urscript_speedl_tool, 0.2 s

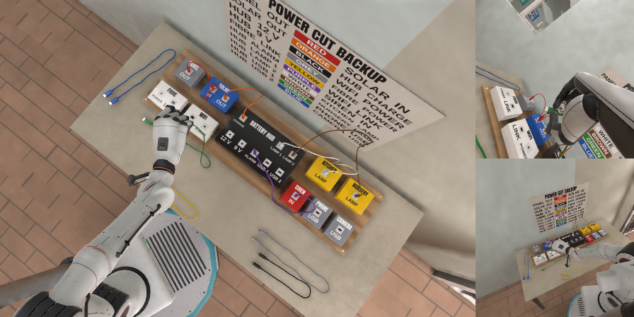R -194 1079 288, 28 79 54, -9 -54 84, 1, tips 24 50 155, 26 81 157, 9 64 89, -14 61 80, -31 59 72. Base. Camera 1277, 0 99 15, 100 0 0

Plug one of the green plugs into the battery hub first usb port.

speedl(in_tool([-0.157, -0.027, -0.022, -0.14, -0.31, -0.40]), a=5)
rq_move(254)
set_thumb([0.000, 0.000, 0.000])
set_index([0.000, 0.000, 0.000])
set_middle([0.000, 0.000, 0.000])
set_ring([0.000, 0.000, 0.000])
set_little([0.000, 0.000, 0.000])
set_base([0.000, 0.000, 0.00])
